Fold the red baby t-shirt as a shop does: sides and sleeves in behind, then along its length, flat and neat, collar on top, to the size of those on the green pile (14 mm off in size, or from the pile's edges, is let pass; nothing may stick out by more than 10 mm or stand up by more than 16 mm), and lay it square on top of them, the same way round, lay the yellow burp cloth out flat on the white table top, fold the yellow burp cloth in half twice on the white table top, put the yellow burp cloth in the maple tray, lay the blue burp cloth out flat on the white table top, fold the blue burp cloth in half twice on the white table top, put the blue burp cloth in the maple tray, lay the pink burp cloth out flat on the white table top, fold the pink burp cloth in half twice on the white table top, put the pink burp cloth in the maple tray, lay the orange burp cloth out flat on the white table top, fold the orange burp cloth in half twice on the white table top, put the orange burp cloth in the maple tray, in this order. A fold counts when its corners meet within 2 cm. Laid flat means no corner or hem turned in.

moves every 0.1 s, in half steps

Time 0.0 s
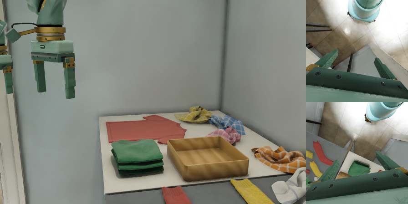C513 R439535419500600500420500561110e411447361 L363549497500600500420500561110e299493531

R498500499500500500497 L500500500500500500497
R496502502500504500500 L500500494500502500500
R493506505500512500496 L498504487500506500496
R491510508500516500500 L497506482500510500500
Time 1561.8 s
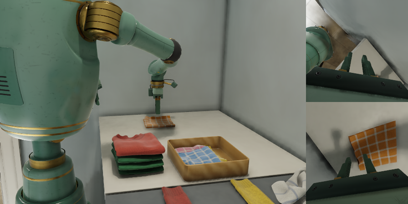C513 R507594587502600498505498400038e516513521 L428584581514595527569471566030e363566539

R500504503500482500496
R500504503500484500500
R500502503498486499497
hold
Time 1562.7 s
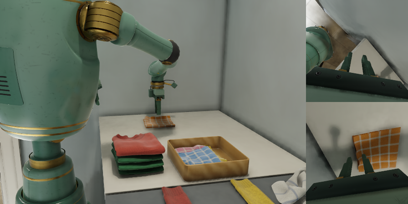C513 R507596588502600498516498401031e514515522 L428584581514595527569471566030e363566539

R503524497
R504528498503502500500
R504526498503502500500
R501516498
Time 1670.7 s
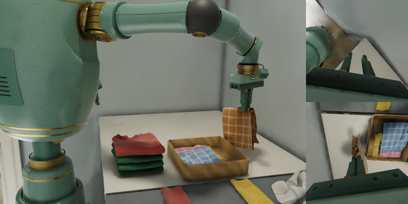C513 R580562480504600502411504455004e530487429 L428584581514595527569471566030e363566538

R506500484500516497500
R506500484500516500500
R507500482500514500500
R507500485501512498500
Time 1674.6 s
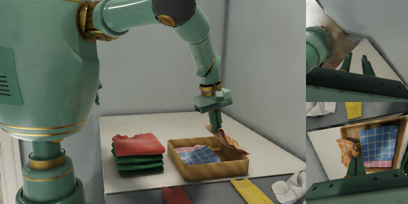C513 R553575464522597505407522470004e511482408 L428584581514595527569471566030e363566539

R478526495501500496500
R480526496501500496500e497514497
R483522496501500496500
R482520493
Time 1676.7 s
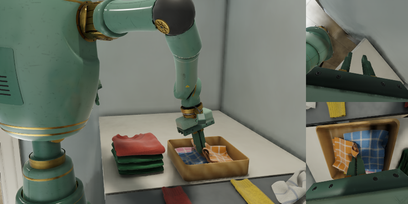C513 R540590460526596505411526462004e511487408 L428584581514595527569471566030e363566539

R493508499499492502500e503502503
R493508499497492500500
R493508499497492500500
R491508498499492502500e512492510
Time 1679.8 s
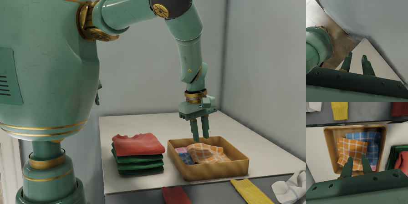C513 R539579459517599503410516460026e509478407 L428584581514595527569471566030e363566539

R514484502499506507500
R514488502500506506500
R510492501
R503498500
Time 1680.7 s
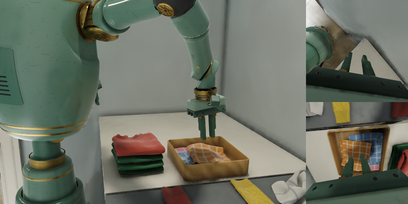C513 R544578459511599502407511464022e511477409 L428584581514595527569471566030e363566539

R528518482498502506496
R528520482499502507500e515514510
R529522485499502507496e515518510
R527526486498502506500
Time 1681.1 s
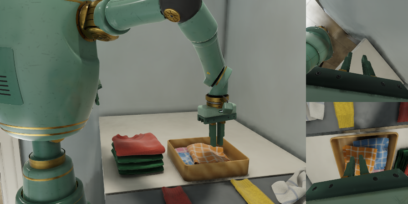C513 R551583455505600501406505466014e515480412 L428584580514595527569471566030e362565539

R523526488499502504496
R521528491500502503500
R518528491500500500497
R514526493
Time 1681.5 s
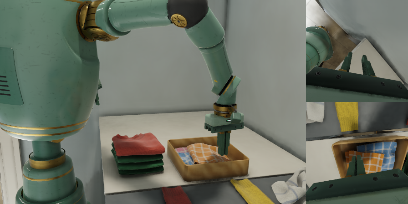C513 R556590453503600501406503466003e519483415 L428584580514595527569471566030e362565539

R510522498
R507512498
R501504498
hold
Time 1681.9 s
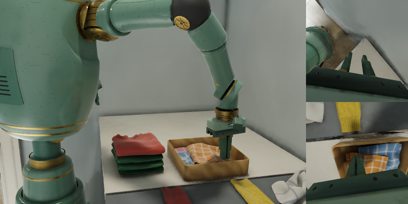C513 R557592452503600501406503466003e521484417 L428584581514595527569471566030e362565539

hold
hold
R500504500
R499510502500502500500
R500510503
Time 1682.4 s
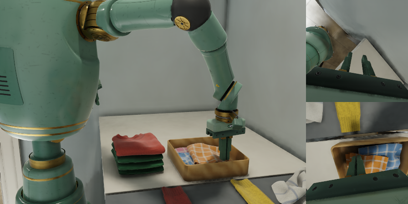C513 R557594452503600501406503467003e522484418 L428584581514595527569471566030e362565539

R502510501
R503510500
R502508501
R503508503
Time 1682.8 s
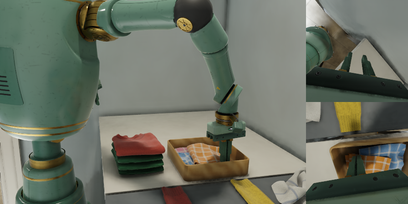C513 R557596453503600501406503467003e523485420 L428584581514595527569471566030e362565539

R505508504
R505508504
R507508504
R507506504
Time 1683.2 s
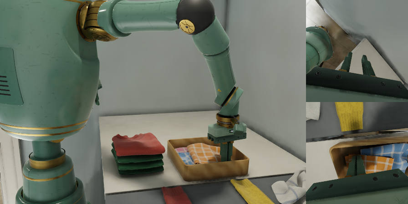C513 R559598453503600501406503467003e525487422 L428584581514595527569471566030e362565539

R506506505
R507504504
R506502502
R503502503
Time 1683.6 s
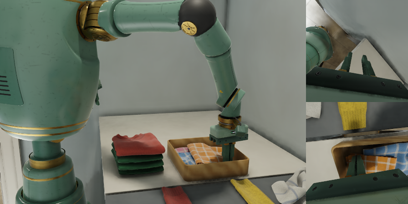C513 R560599454503600501406503467003e526487423 L428584581514595527569471566030e362565539

hold
hold
hold
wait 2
R500488500
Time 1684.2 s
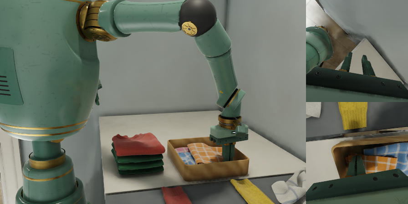C513 R560599455503600501406503467003e526488423 L428584581514595527569471566030e362565539

R500478500
R500472500
R500470500500500500507
R496470502501500498500e483490480
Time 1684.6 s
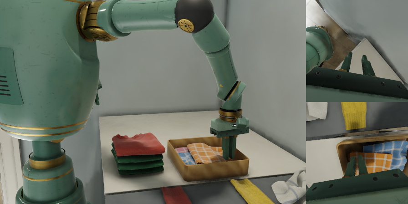C513 R561593455503600501406504467010e523485420 L428584581514595527569471566030e362565539

R492468504501500496505e480492478
R486468507502500494500e478490476
R481470507501500496506
R475474511501500496500
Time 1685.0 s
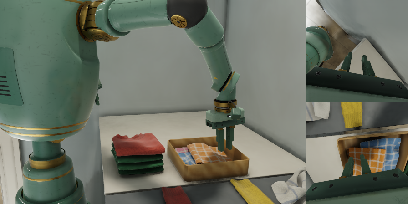C513 R558587456507600502406507467021e519483415 L428584580514595527569471566030e363566539

R474478512501500496504
R475480511
R479486506501500498500
R489492504
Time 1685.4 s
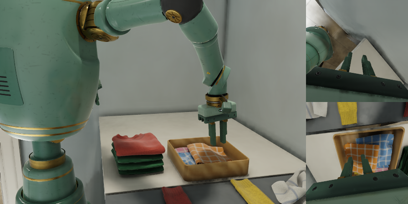C513 R552582458510599502406510467025e516480412 L428584581514595527569471566030e363566539

hold
R500500500500500500500
R500500500
hold
R503502500
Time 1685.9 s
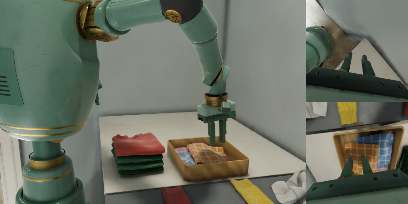C513 R552582458510599502406510467025e515480412 L428584580514595527569471566030e363566539

R507504498
R508504496500500503500
R508504496500500503496
R508504496499500502500
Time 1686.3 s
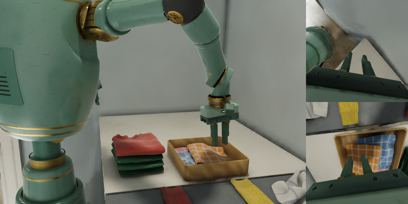C513 R554583458509600503406509467025e516481413 L428584581514595527569471566030e363566539

R505506497499500502500
R508506496499500502496
R508506496
R507506498500500503496
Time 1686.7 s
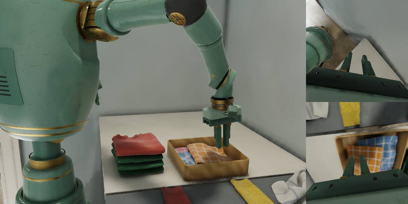C513 R556585457507600502406507467013e518481415 L428584581514595527569471566030e363566539

R505508497
R505508497499500502500
R507506498499500502500
R507506498
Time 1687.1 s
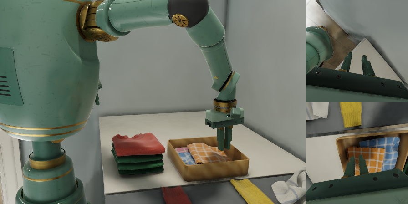C513 R557587456505600501406505467013e519482416 L428584581514595527569471566030e363566539

R505508497500500503497
R505508497500500503497
R506508500
R506510500
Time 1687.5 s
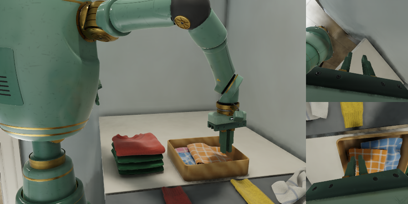C513 R559589456504600501406504467010e521483417 L428584581514595527569471566030e363566539

R504510498
R504508498499500502500
R504508498499500502503
R504510498
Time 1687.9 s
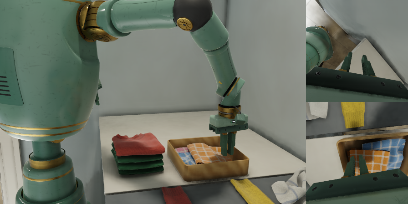C513 R560591456503600501406503467013e522484419 L428584581514595527569471566030e363566539

R504510498500500500497
R504508498
R503508500
R503510500
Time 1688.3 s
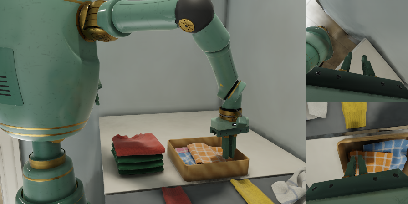C513 R561593455503600501406503467010e524485420 L428584581514595527569471566030e363566539

R503510500500500500497
R501510498500500500506
R500510500
R500510500
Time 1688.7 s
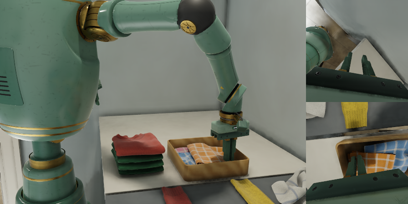C513 R561596455503600501406503467006e525486422 L428584581514595527569471566030e363566539

R500510500
R500508500
R498508499
R497510500500500500503
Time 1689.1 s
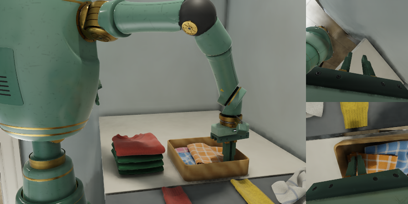C513 R561598455503600501406503467006e526487423 L428584581514595527569471566030e363566539

R499508502500500500503
R500504500500500500497
hold
R498498499500500500506
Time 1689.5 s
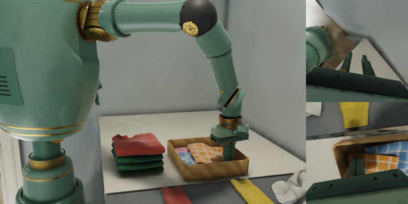C513 R561599455503600501406503467001e527488424 L428584581514595527569471566030e363566539

hold
hold
R500500500
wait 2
R498500499
R495500496
R495498493
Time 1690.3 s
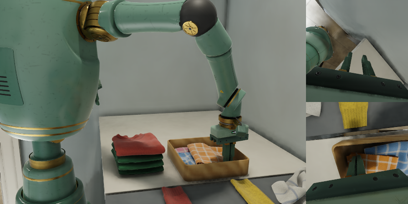C513 R561599455503600501406503467003e526487424 L428584581514595527569471566030e363566539

R495498493
R495500496
Re497504495
R498500499
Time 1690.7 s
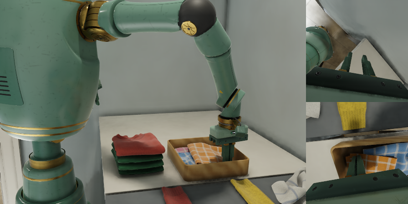C513 R560599454503600501406503467003e526487423 L428584581514595527569471566030e363566539

R498496499
R500484500
R500470500
R500464500
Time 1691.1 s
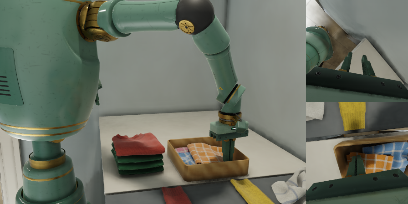C513 R560595454503600501406503467003e524486421 L428584581514595527569471566030e363566539

R500466500
R500480500
hold
hold
hold
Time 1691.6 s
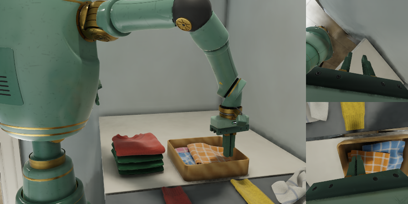C513 R560591454503600501406503467003e522485419 L428584581514595527569471566030e363566539

hold
R496488502500500500506
R489478504498500499510
R482472506
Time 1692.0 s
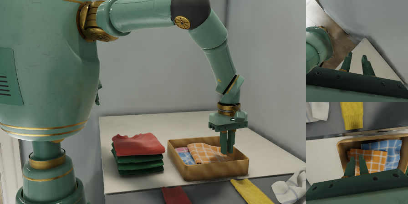C513 R558588455503600500406503467013e521483417 L428584581514595527569471566030e363566539

R476470506500500500505
R474470509501498498500e478490479
R471472510501498496500e474490475
R468474510502500491500
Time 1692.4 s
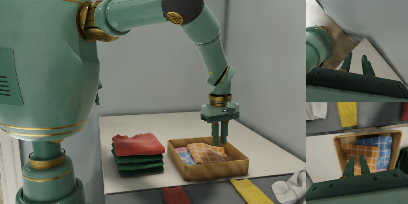C513 R553582457506600501406506466018e516481413 L428584581514595527569471566030e363566539

R467478508502500491508
R469482508504500493500
R475488508502500494500
R486494504
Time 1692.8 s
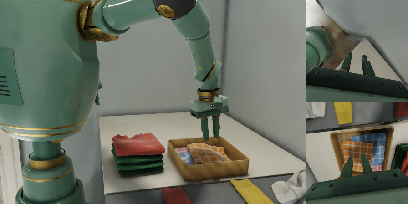C513 R547578458512599503406512467026e511478409 L428584581514595527569471566030e363566539

R494498500501500498500
hold
R500500500500500500500
R500498500499500502505
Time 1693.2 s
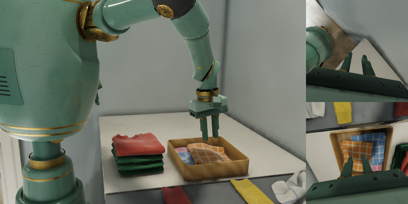C513 R546578458512599503407512467026e511478409 L428584580514595527569471566030e363566539

R500484497499498502500
R500468497499496502507
R498458496499496504500
R499454492498496506508e481486489
